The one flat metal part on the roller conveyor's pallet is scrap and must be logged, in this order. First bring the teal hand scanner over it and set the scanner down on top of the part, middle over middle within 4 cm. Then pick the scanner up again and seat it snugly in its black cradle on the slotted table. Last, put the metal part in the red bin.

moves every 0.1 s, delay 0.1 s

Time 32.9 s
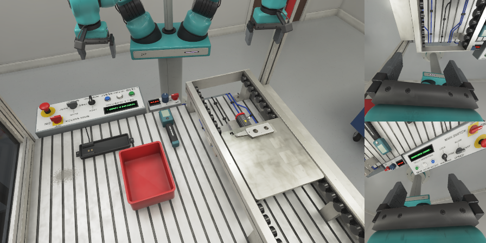C550 R427631429500600499400500490094 L573623440500600499400500490094

hold
R500495500 L494503498500502499500
R500488500 L485508496501506498500
R500479500 L474515493501510497500
R500471500 L463521490502514496500
R500472500 L456524489503517495500
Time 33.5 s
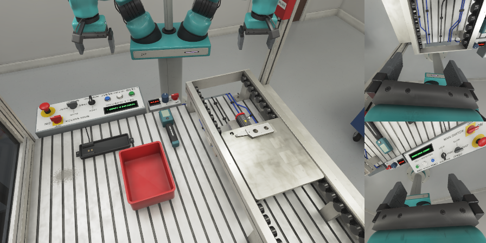C550 R427622429500600499400500490094 L562629437505600501400505504094

R500478500 L453526488503518495500
R500488500 L454526488503518495500
L454527488504518495500
L455526488505517495500
R500500500 L455527488505517496500
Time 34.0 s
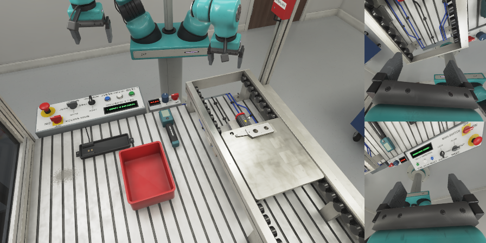C550 R427616429500600499400500490094 L536643430516599505409513539094

L456527489505518496500
L455529488506518496500
L455530489506517496500
L458530489506517496500
L458531489506517496500
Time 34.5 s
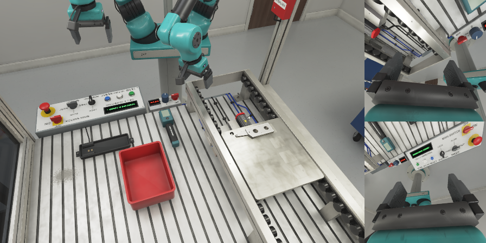C550 R427616429500600499400500490094 L512659424526596509428513568094

L459533490506517496500
L459535490506518496500
L461535490507517496500
L461535491508516497500
L463535492508516497500
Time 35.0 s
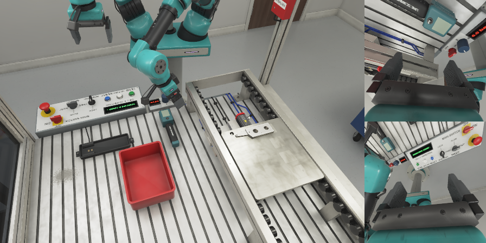C550 R427616429500600499400500490094 L488680418537592513457505590094

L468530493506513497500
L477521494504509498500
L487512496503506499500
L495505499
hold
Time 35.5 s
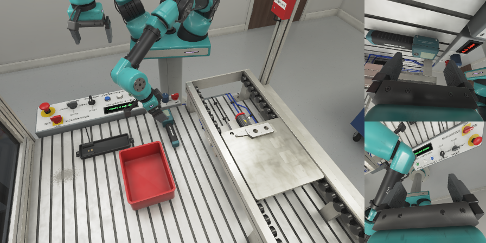C550 R427616429500600499400500490094 L479688416542590513469500595094

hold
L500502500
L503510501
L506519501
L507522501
